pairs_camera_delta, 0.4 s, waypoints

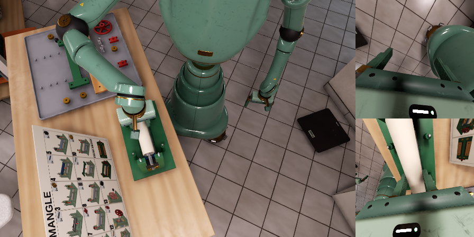R -129 22 841, -1 41 91, -95 28 -13, 39. L 457 -70 1404, 0 42 91, -99 -15 7, 110. Base. Camera 1765, 1 -42 -91

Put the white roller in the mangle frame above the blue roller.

R: position x=-1 y=+6 z=+14 rotation rx=+0.0 ry=+0.0 rz=+0.0 grip=-39 | L: position x=+0 y=+0 z=+0 | base forward=+0 left=+0 turn_left=+0.0
